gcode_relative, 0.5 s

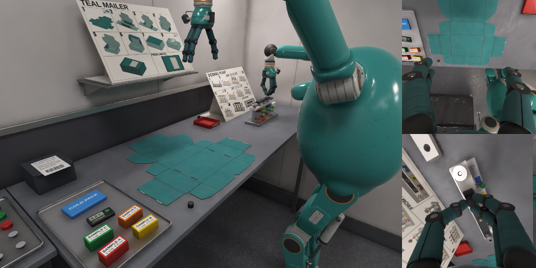R 443 -304 152, -3 -1 -100, -94 34 3, 5, tips 0 -10 145, 12 14 147, -12 9 146. L 396 378 398, 1 1 -100, 0 -100 -1, 126, tips 0 75 145, 12 -74 147, -12 -74 147. Base. Camera -129 1036 461, 58 -72 -38, -78 -63 0

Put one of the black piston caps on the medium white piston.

T1 G91 G1 X-0.1 Y-0.1 Z-13.9 A0.0 B0.0 C0.0 S0.0
T1 M100 (middle) 0.0 1.0 0.4
